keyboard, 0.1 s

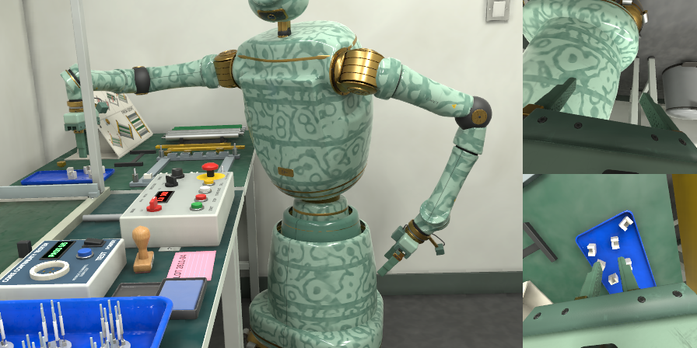R -522 328 1589, 1 100 0, -26 1 -97, 28. L 334 680 1513, -59 77 24, -37 1 -93, 110. Base. Camera 1165, -1 25 97, 100 4 0

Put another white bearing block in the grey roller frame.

R> a17 f1 w7 q4
